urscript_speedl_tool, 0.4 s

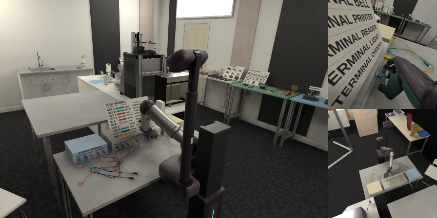R -81 865 1616, -20 91 36, 78 -8 62, 2, tips 15 36 105, 19 63 108, 6 43 67, -10 40 60, -21 40 54. Base. Camera 901, 1 34 94, 100 -4 0

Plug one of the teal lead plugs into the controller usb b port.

speedl(in_tool([0.000, 0.000, 0.000, 0.00, 0.00, 0.00]), a=5)
rq_move(255)
set_thumb([0.000, 0.001, -0.002])
set_index([0.000, 0.000, 0.000])
set_middle([0.000, 0.001, -0.005])
set_ring([0.000, 0.001, -0.003])
set_little([-0.002, 0.002, -0.008])
set_base([0.000, 0.000, 0.000])
